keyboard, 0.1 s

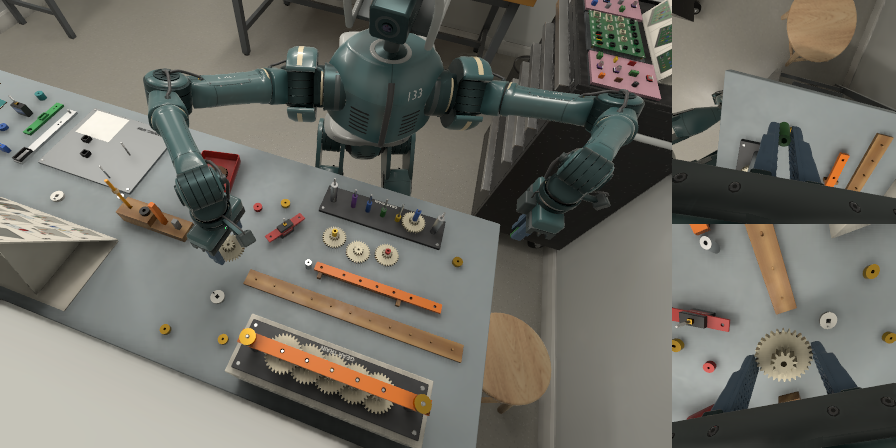R -196 656 320, -1 100 0, -41 0 -91, 62. L 435 623 356, 0 100 0, -31 0 -95, 13. Base. Camera 785, 5 86 50, 100 -5 0

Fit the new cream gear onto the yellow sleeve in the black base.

R> d19 f1 w7 x14 L> x12
